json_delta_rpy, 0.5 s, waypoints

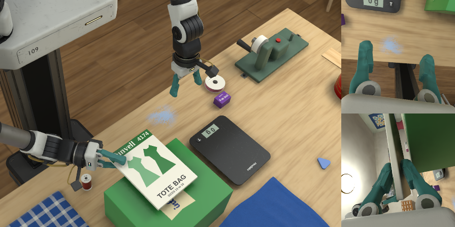R 502 -99 161, 81 59 0, 0 0 -100, 8. L 461 174 230, 17 -3 -99, -14 -99 0, 72. Camera 949 -476 1149, -38 47 -79, 69 72 9

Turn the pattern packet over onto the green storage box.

{"right": {"position": {"x": -0.2, "y": -0.5, "z": -16.2}, "grip": 0.00}, "left": {"position": {"x": 0.1, "y": -0.1, "z": 0.0}, "rotation": {"roll": 0.0, "pitch": 0.1, "yaw": -0.1}}}
